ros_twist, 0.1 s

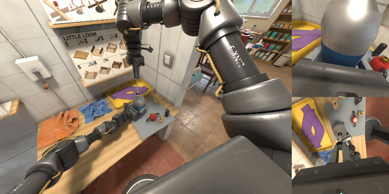R 610 -163 358, 0 0 -100, -98 -19 1, 12. L 617 -175 65, 46 -87 -17, -89 -47 0, 92. Base. Head -22 45. Camera 126 -30 668, 66 -26 -70, -37 -93 0

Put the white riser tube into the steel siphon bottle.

right_twist: {linear: {x: -0.001, y: 0.000, z: -0.140}, angular: {x: 0.00, y: 0.00, z: 0.00}}
right_gripper: {position: 0.007}
left_twist: {linear: {x: 0.000, y: 0.000, z: 0.000}, angular: {x: 0.00, y: 0.00, z: 0.00}}
left_gripper: {position: 0.080}
cmd_vel: {linear: {x: 0.000, y: 0.000}, angular: {z: 0.00}}
head: {pan: 0.00, tilt: 0.00}
